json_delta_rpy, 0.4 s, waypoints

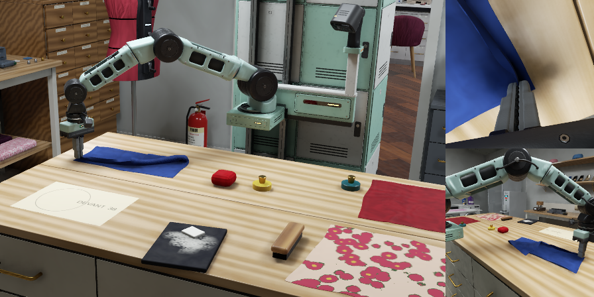R 667 -607 20, 0 0 -100, 97 -26 0, 2. Camera 2324 608 724, -88 -36 -32, -39 92 3

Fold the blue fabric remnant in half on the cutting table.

{"arm": {"position": {"x": 0.4, "y": -0.1, "z": -1.6}, "rotation": {"roll": -0.2, "pitch": 0.1, "yaw": 0.2}, "grip": 0.18}}
